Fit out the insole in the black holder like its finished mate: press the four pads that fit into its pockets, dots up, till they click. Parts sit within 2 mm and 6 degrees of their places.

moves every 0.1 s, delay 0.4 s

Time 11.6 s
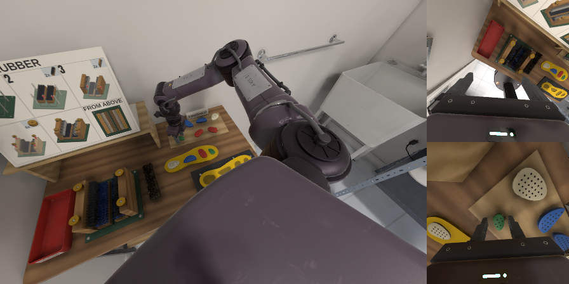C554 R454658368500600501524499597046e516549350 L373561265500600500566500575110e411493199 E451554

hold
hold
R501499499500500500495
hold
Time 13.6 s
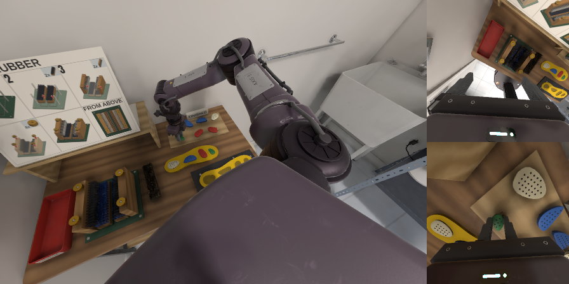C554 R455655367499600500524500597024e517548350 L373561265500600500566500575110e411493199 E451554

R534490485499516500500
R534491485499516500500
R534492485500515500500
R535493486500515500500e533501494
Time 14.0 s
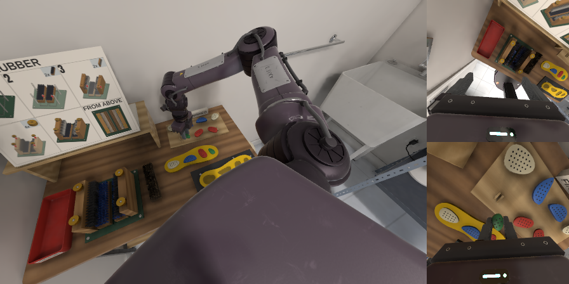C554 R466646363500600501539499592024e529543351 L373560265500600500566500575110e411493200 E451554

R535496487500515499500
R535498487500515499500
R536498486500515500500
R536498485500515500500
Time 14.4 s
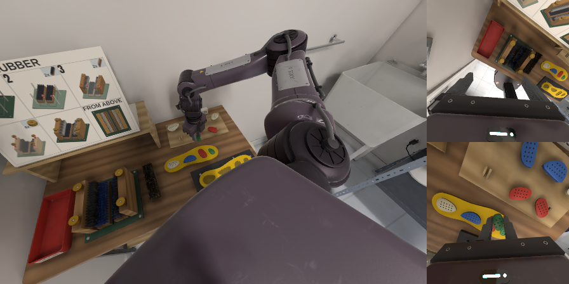C554 R481643356499600501560500580024e547544350 L373560266500600500566500575110e411493200 E451554

R537500484499515500500
R537502483499515500500
R537502482500516500500
R535502483500516500500
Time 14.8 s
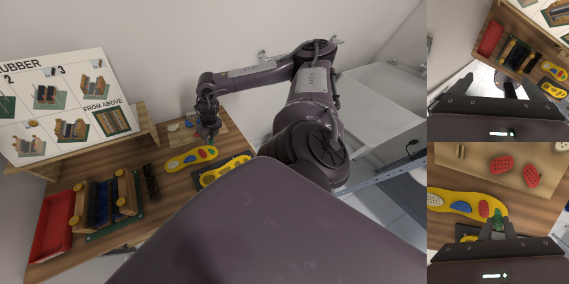C554 R497642351499600501577500563024e564547345 L373561266500600500566500575110e411494200 E451554

R534503485500515499500
R534505486500515499500e526501472 Le500502503
R535507486500515500500e525492470
R535509485500515500500e522492468
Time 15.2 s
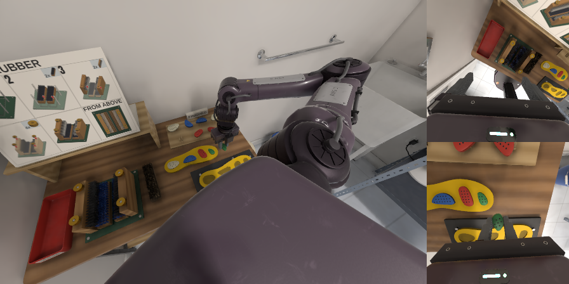C554 R513643344499600500590501543024e581553334 L372561266500600500566500575110e410494200 E451554

R532510486500515500500e519498468
R527514487500511500500
R521517489500507500500
R512515494
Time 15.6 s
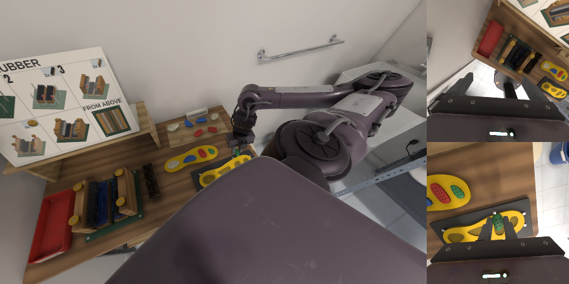C554 R528646338500600500598500520024e594554320 L372561266500600500566500575110e410494200 E451554

R505511498
R501506499
R500501498
hold
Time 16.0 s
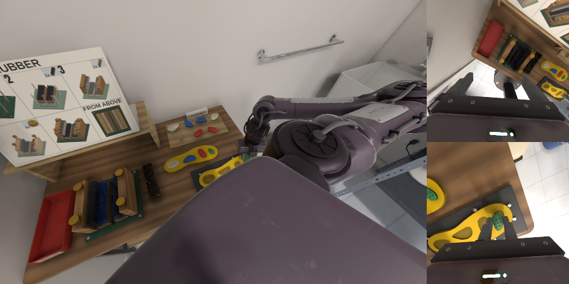C554 R539652333500600500600500505024e601552308 L372560266500600500566500575110e410494201 E451554

hold
hold
hold
hold
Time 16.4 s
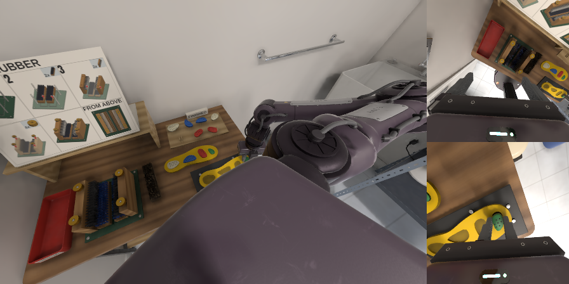C554 R540655333500600500600500505024e601552308 L372561266500600500566500575110e410494200 E451554

R499499500
R499499499
hold
hold
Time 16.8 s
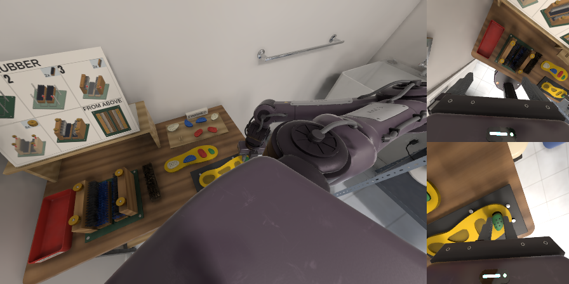C554 R540655333500600500600500505024e601552308 L372560266500600500566500575110e410494200 E451554

hold
R500500499
R500501500
R500502500
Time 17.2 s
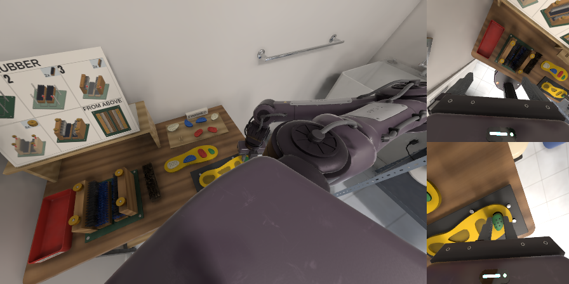C554 R539655333500600500600500505024e601552308 L372561266500600500566500575110e410494200 E451554

R500503499500501500500
R500503499
R501503499
hold
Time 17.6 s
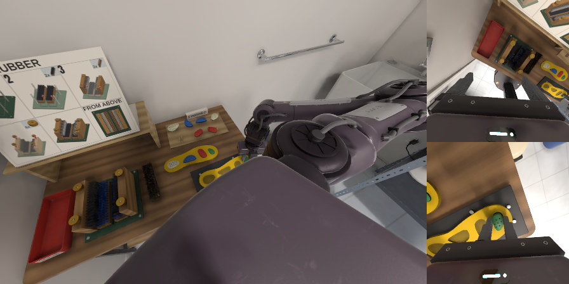C554 R539655333500600500600500505024e601552309 L372560266500600500566500575110e410494200 E451554

R500500499
hold
hold
hold
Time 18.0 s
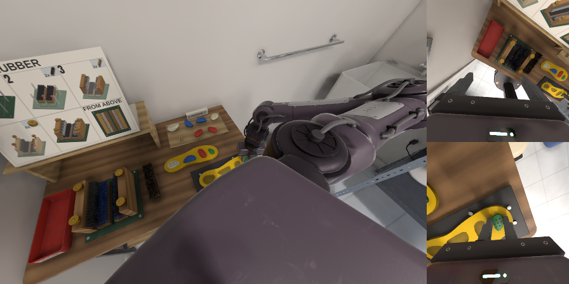C554 R539657333500600500600500504024e600552310 L372561266500600500566500575110e410494200 E451554

hold
R500500498
R501501498
hold
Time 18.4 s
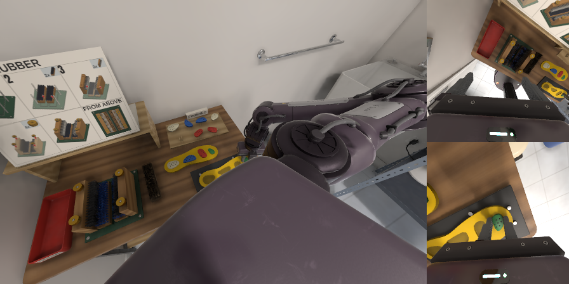C554 R539657333500600500600500504024e600552310 L372560266500600500566500575110e410494200 E451554

hold
R500499499
hold
R500499499500500500515
